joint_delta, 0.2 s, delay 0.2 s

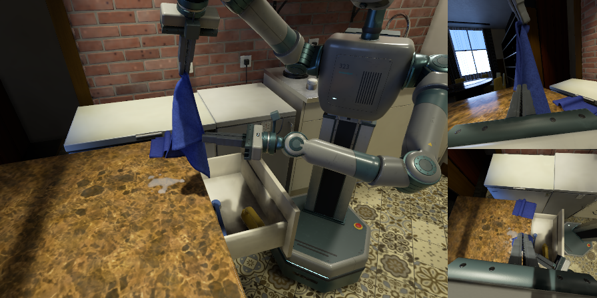R joints 133 23 -136 52 116 -115 -33, 653 -417 641, -22 -38 -90, -70 70 -12, 4. L joints 65 0 -73 84 -155 13 -143, 662 -351 448, 35 -93 3, -94 -35 0, 2. Torso joints 710. Camera 1246 28 859, -73 -40 -55, -47 88 -1

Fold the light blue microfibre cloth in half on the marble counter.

R500500500499500499501496 L499497501498499501500498
